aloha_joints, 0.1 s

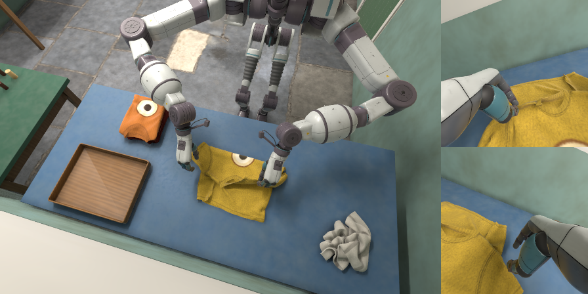R joints 116 54 -91 104 57 -56 68, 824 -210 82, 1 21 -98, 100 -8 -1, 19, tips 21 31 153, 23 85 154, 9 54 93. L joints 110 46 -88 107 37 -62 90, 832 104 74, 18 -25 -95, -97 -19 -14, 0, tips 19 -50 151, 25 -67 154, 9 -56 78. Torso joints 353. Base. Camera 1121 14 1053, -38 -12 -92, -25 97 -2
[1.923, 0.797, -1.533, 1.875, 0.641, -1.089, 1.566, 0.00, 0.019, -0.050, 0.151, 0.025, -0.067, 0.154, 0.009, -0.056, 0.078, 2.030, 0.946, -1.593, 1.807, 0.998, -0.983, 1.185, 0.16, 0.021, 0.031, 0.153, 0.023, 0.085, 0.154, 0.009, 0.054, 0.093, 0.353, 0.000, 0.000, 0.000]

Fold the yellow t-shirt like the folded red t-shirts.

[1.924, 0.798, -1.532, 1.876, 0.641, -1.089, 1.566, 0.00, 0.024, -0.069, 0.144, 0.029, -0.047, 0.145, 0.009, -0.056, 0.079, 2.020, 0.926, -1.596, 1.829, 0.910, -1.064, 1.379, 0.16, 0.021, 0.031, 0.153, 0.023, 0.086, 0.155, 0.009, 0.055, 0.093, 0.352, 0.000, 0.000, 0.000]
